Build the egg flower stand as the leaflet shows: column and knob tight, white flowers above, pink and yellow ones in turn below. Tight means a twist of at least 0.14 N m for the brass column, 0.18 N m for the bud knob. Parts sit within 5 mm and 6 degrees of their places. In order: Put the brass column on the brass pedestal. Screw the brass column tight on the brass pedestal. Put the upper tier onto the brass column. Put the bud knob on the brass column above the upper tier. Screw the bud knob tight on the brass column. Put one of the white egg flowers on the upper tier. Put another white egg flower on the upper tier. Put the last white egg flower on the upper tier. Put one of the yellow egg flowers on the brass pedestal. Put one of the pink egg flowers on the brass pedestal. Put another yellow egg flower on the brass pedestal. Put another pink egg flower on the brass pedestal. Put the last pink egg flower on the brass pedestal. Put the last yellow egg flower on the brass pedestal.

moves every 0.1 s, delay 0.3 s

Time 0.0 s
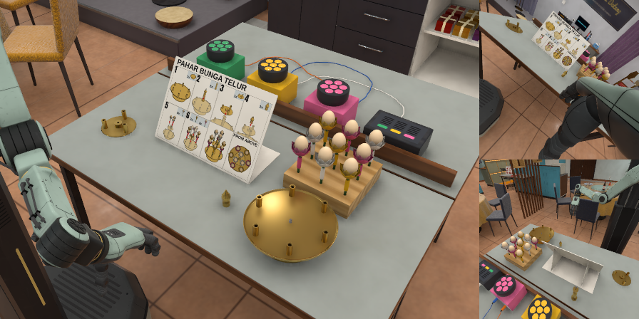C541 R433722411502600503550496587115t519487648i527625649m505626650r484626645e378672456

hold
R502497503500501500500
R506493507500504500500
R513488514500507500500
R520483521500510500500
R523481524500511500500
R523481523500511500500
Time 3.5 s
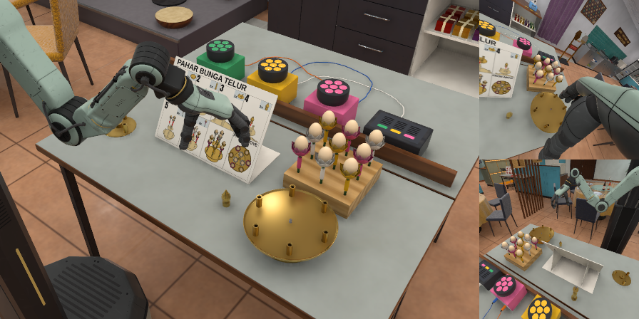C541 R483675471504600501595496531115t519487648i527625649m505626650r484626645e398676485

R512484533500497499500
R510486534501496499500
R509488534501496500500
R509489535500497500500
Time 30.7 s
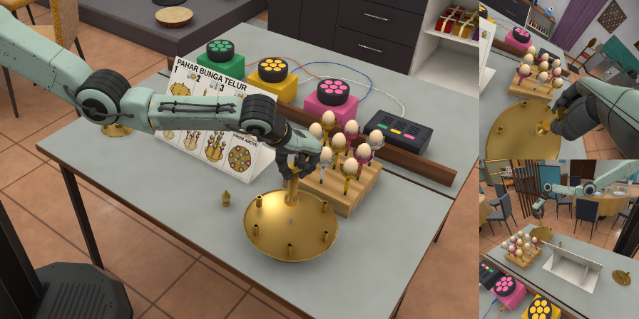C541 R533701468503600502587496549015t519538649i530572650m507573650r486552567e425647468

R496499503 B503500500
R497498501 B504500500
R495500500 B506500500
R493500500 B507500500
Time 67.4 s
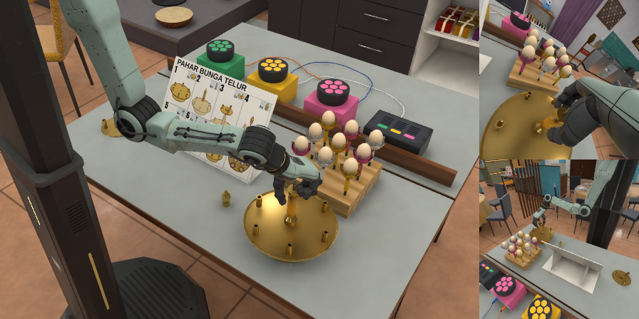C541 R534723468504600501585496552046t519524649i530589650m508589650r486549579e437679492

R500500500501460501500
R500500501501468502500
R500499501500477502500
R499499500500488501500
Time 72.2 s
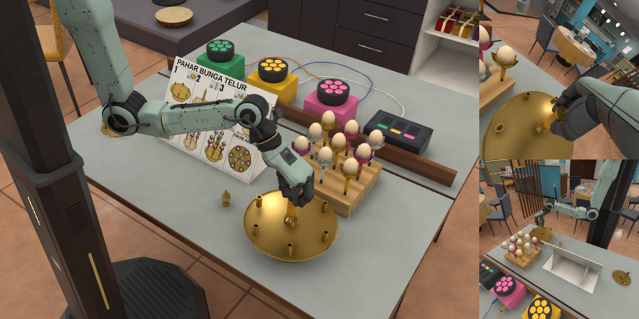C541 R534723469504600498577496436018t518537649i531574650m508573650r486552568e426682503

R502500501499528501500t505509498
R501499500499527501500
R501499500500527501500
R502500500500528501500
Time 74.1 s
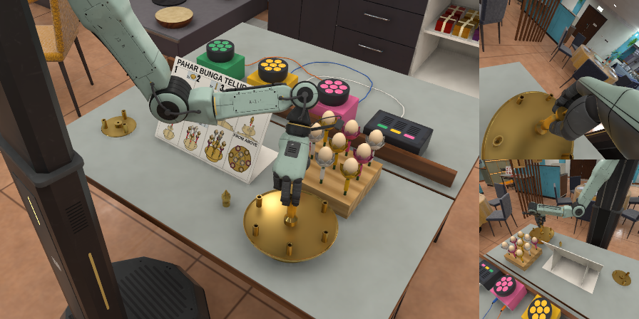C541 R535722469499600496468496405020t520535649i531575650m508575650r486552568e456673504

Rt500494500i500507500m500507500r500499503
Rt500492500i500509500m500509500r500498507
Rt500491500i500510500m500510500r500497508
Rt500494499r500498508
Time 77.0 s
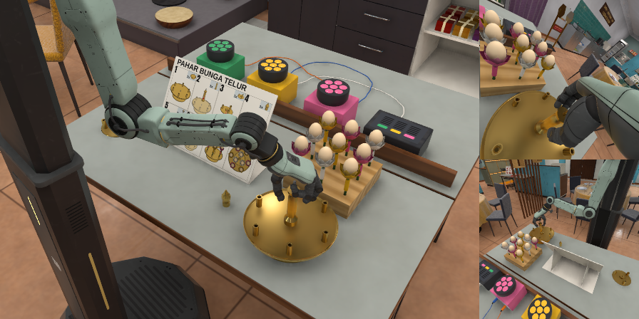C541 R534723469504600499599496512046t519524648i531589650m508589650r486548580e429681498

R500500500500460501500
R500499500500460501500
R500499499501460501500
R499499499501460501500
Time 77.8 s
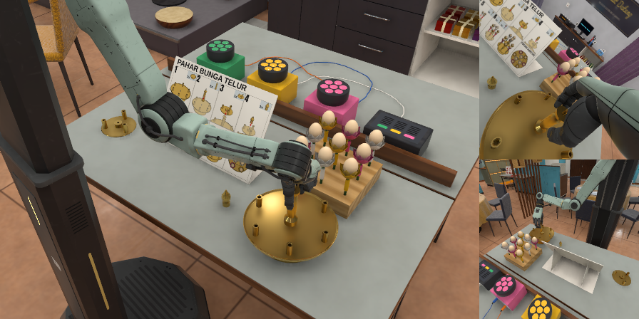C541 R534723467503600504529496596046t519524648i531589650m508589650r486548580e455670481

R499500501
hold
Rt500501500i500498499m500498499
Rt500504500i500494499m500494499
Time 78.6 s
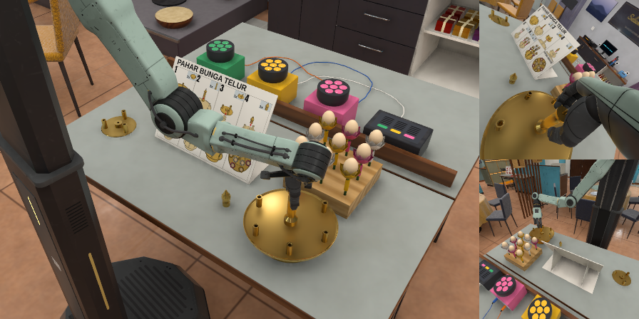C541 R535722467501600504505496600040t520526648i531585649m508585649r486548580e462665478

Rt500503500i500495500m500495500
Rt500504500i500496500m500495500
Rt500504500i500495500m500495500
Rt500504500i500495500m500495500
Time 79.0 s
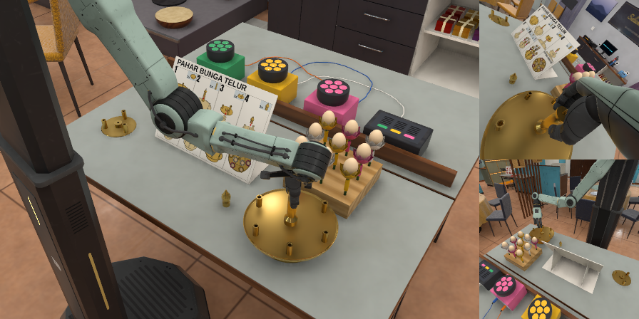C541 R535722467501600504505496600030t520530648i531580650m508579650r486548580e462665478

Rt500504500i500495500m500495500
Rt500504500i500499500m500499500
Rt500501500i500499500m500498499
R500500499500505500500t500504499i500497499m500497498r500500499
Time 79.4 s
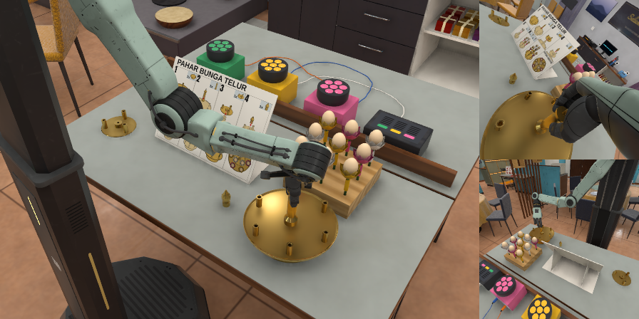C541 R535722467501600504505496600021t520534649i531575650m508574650r486548580e462665478

R500500500500511500500t500507498i499495499m499495498r500500496
R499500500500518500500
R499500500500524500500t501507498i499495498m500495498r500500496
R499500500500528500500r500500497
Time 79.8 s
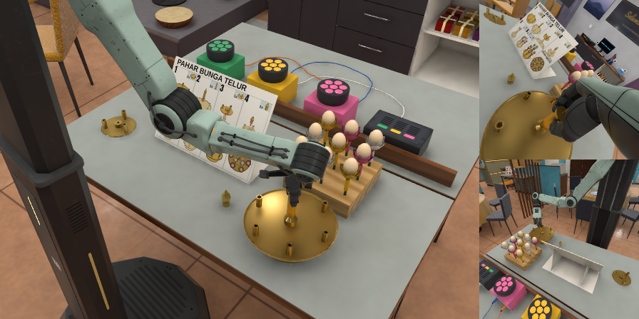C541 R535722467501600504510496599019t520536649i531575650m509573650r486548579e462665479

R500500500500528500500m500495499r500500497
R499500500500528500500i499495499r500501497
R499500500500528500500r500501497
R499500500500528499500
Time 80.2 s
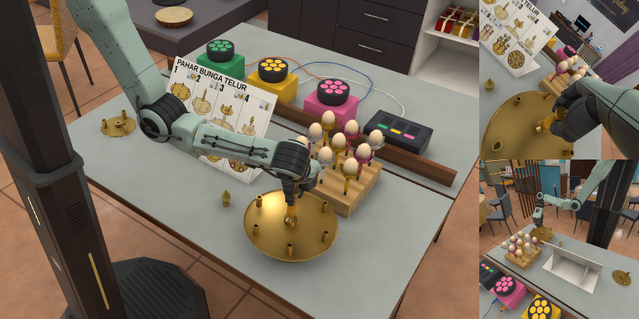C541 R534723468502600503546496589018t519536648i531574650m509572650r486548574e453671482

R500500501499528499500r500501497
R500500500499528500500
R500500500500528500500
R499499501500527500500i499496499m500497498r500501498
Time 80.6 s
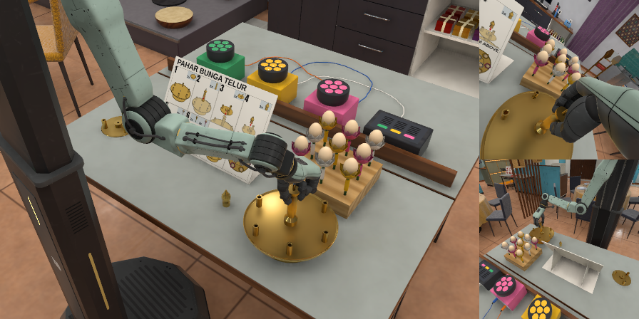C541 R534722468503600503578496562018t519536648i531573650m508572650r486549571e442677488

R499499501499527500500
R500500500499528500500
R500499500499528499500
R500499501499528499500
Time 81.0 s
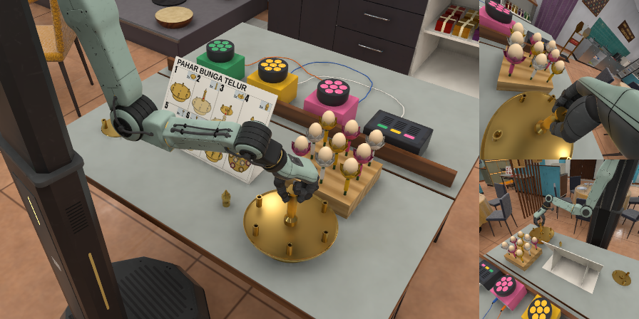C541 R534722468503600501597496524018t519535648i531573650m508572650r486551568e432680495

R500499501500528500500
R500500501500527500500
R500500501499527500500
R500499501499528500500
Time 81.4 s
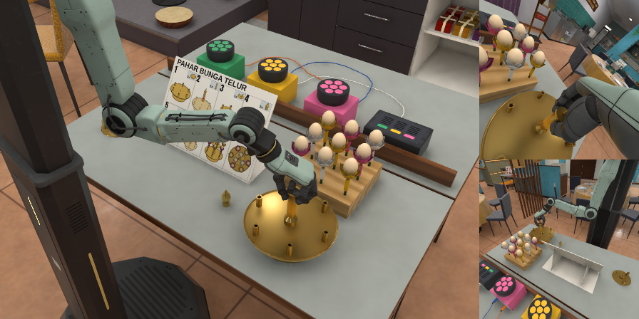C541 R534722468504600499598496481018t519535648i531573650m508572650r486551568e426682500

R501499501500528500500t503508499r500501500
R501500501500528501500
R501500501500528501500
R501500501500528501500
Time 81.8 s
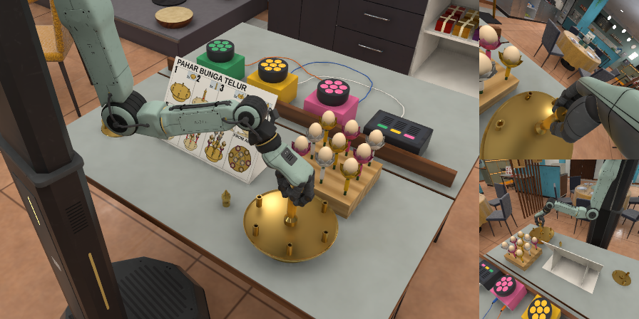C541 R534722469504600498582496443018t519535648i531573650m508572650r486551568e425682503

R501500501499528501500
R501500501499528501500
R501501501500528501500
R501501500500528501500
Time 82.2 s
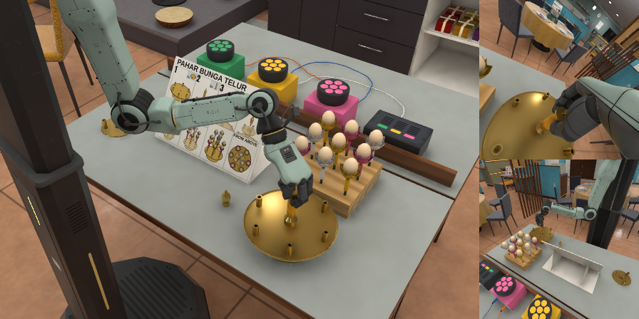C541 R534722469502600497551496414018t519535649i531573650m508572650r486552568e431681504

R502501500500528501500
R502501500500528501500
R502500500500528501500
R502500500501523501500
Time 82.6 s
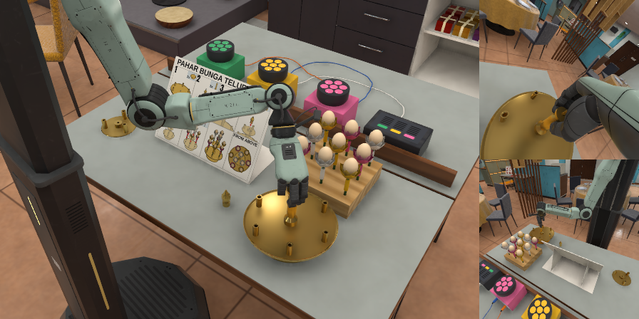C541 R535723469501600496510496401018t519535649i531573650m508572650r486552568e441679504

R501500500501517501500t504508498m500497499
R501500500500510501500
hold
hold
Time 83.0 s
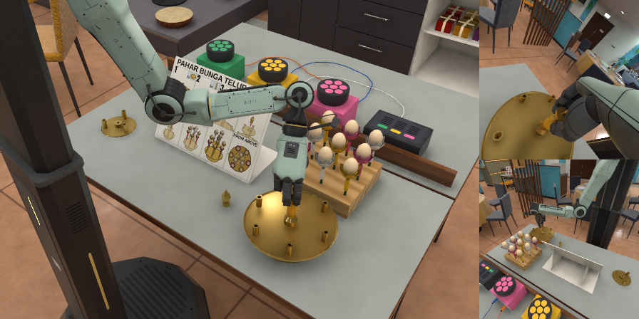C541 R535723469500600496473496404018t518535649i530573650m508572650r486552568e453675504

Rt504507498
Rt501503500i500499500m500499500
Rt499500500i500501500m500501500
Rt500499500
Ri500501500m500501500
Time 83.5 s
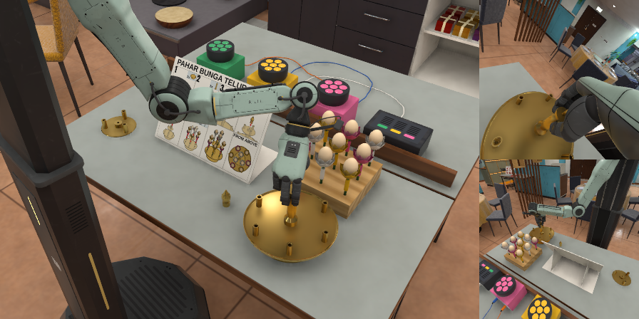C541 R535723469499600495468495406018t519535649i530573650m508572650r486552568e455673504

Rt501499500i500501500m500501500
Rt501498500i500503500m500502500
Rt501494500i500507500m500508500r500499502
Rt500492500i500510500m500512500r500498506
Rt500491500i500512500m500513500
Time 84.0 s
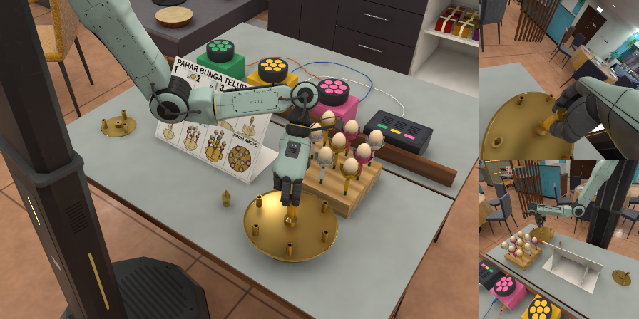C541 R535723469499600496468495405022t518533649i531574650m508574650r486552568e456673504

Rr500499507
Rt501498500r500499506
Rm500501500r500499505
Rr500499503
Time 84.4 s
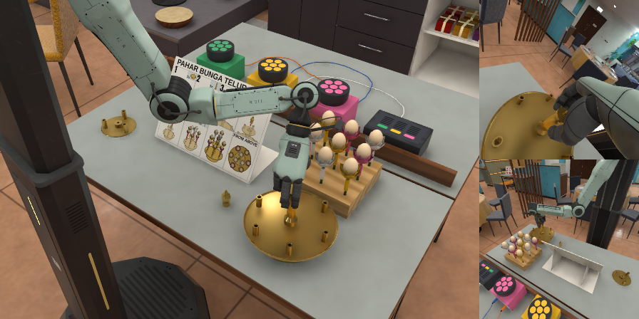C541 R535723469499600496468496405040t519526649i531584650m508585650r486550572e456673504

hold
R500500500501493500500r500500501
R500500500501484500500r500500501
R499500500500474500500
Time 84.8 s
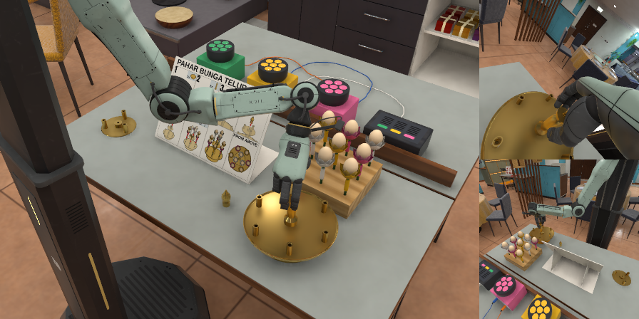C541 R535723469498600496468496405046t520523649i531589650m508589650r486549579e456673504

R499499500500465500500
R499500501500461499500
R500500501500461499500
R500500500500462499500
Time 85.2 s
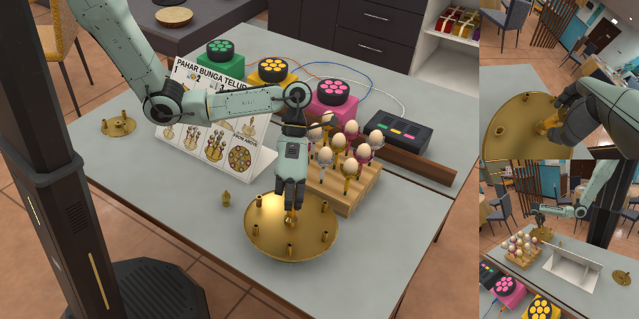C541 R536723469499600496491496401046t520524649i531589650m508589650r486549580e449676504

R500500499500464499500
R499500499500467499500
R499500500500469499500
R500500500500470499500
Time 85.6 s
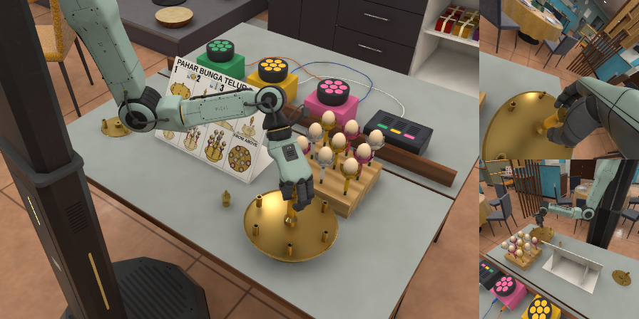C541 R535722469501600497548497412046t520524649i531589650m508589650r486549580e434681504

R500500499500470499500
R500500499501470499500
R500500500501471499500
R500499500500471500500
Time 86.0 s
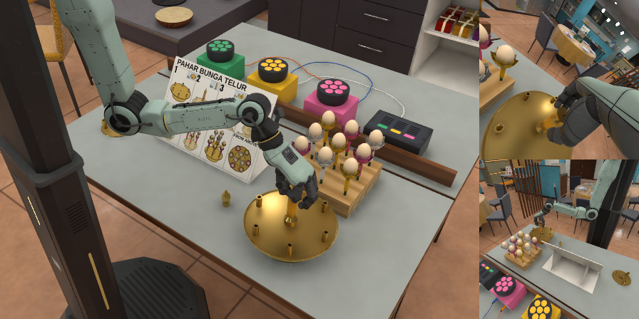C541 R534722469502600497583496445046t520524649i531589650m508589650r486549580e426682503

R499500500500470500500
R499500500501470500500
R500500500501469500500
R500500499501467500500
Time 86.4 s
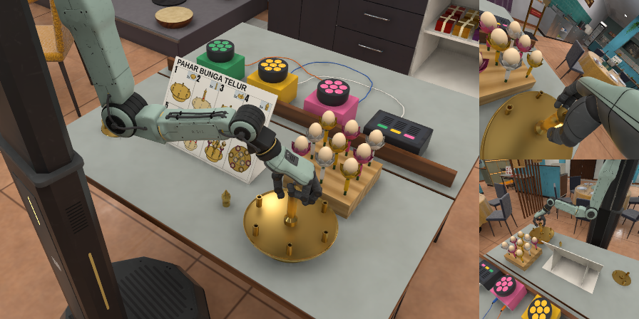C541 R534722469504600498599496487046t520524649i531589650m508589650r486549580e426682501

R500500499501465501500
R500500499500463501500
R500500499500461501500
R500500500501460501500
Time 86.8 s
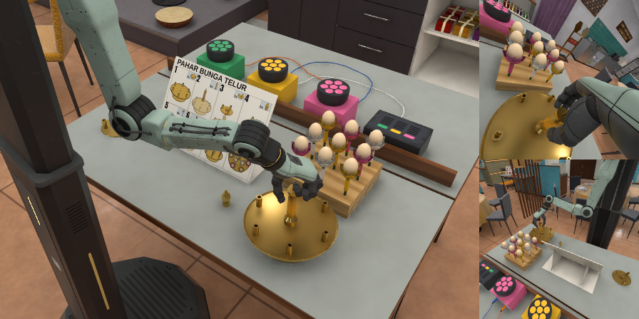C541 R534722468504600501594496534046t520524649i531589650m508589650r486549580e433680495

R500499500501459501500
R500500500500459501500
R500500500500465501500
R500499501500473501500
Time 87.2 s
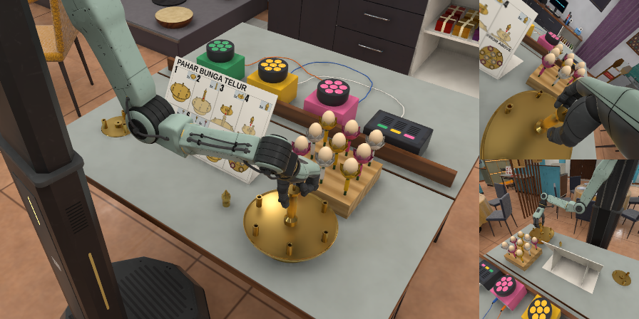C541 R534723468503600503559496580046t520524649i531589650m508589650r486549580e446675485

R499499501500483501500
hold
hold
R500500500t500501500i500499500m500499500
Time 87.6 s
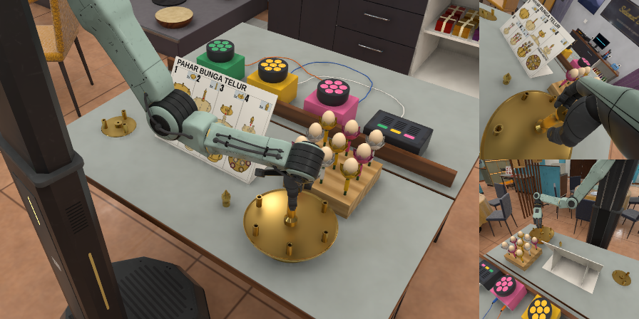C541 R535723467502600504511496599046t520524649i531589650m508589650r486549580e460666479

Rt500504500i500496500m500496500
Rt500506500i500495500m500495500
Ri500495500m500495500
Rt500505500i500495500m500495500
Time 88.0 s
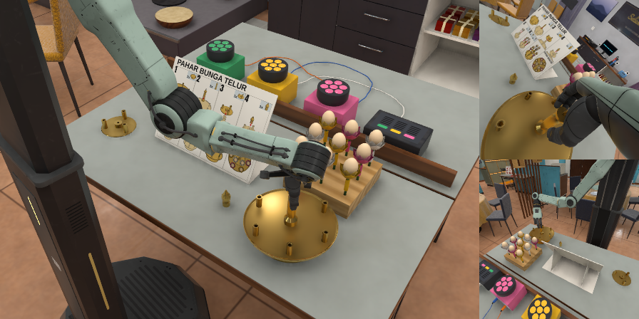C541 R534722467501600504505496600046t520524649i531589650m508589650r486549580e462665479

Rt500504500i500495500m500495500
Rt500504500i500495500m500495500
Rt500505500i500495500m500495500
Rt499505500i500494500m500495500
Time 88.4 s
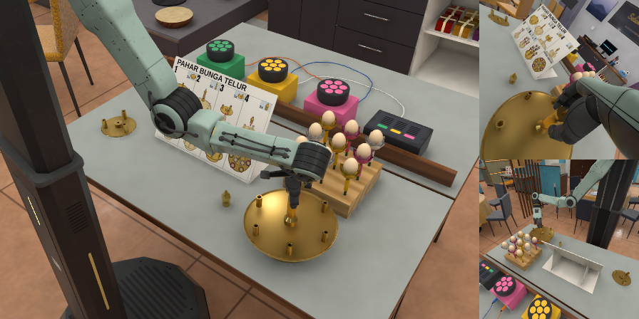C541 R534723467501600504505496600034t520530649i531583650m508583650r486549580e462665479

Rt499505500i500494500m500495500
Rt499500500i500494500m500495500
Ri500499500m500494500
Rt500504499i500497499m500499499
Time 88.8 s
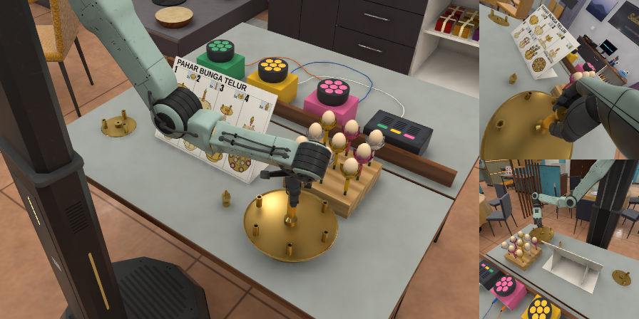C541 R534723467501600504505496600022t520535649i531576650m508577650r486549580e462665479

Rt501509498i499496499m500498499r500500498
Rt501511497m500499498r500500496
R500500500500503500500t501508498
R500500500500509500500r500500496
R500500500500517500500i499496498m500497499r500500497
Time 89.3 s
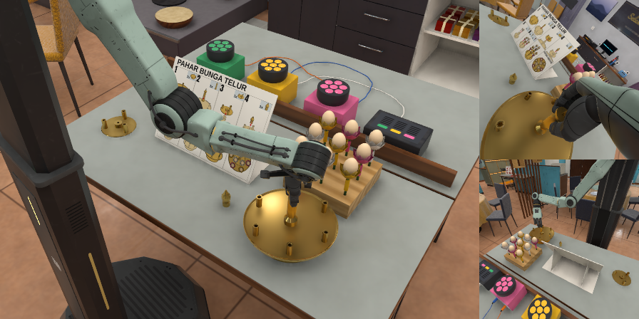C541 R534723468501600504505496600019t519535649i531574650m508573650r486549580e462665479

R500499500500524500500r500500497
R500499500500527500500r500501497
R500500500500528500500i500495499r500501497
R500500500500528499500t501508499
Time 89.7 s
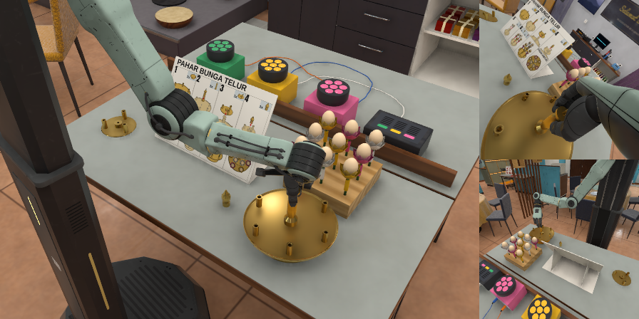C541 R534723467501600504519496598018t519536649i531574651m508574650r487549574e459668480

R500499500500528499500t501509498m500496499r500501497
R500500500500527500500
R500500501500527500500t502509498r500501498
R500500501499528499500r500501498
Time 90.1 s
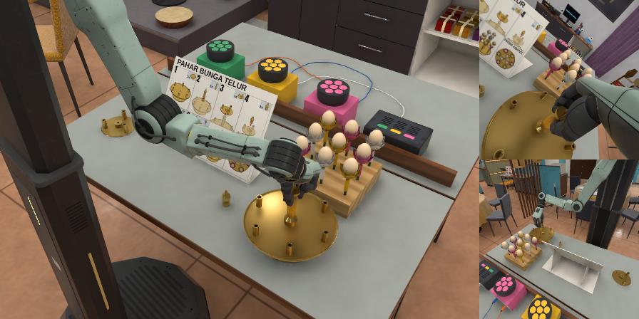C541 R534723468502600503558496582018t519536649i531574650m508574650r486550571e448674485

R501500501499528499500
R501500501500528500500
R501500501500528500500
R501500501499527500500
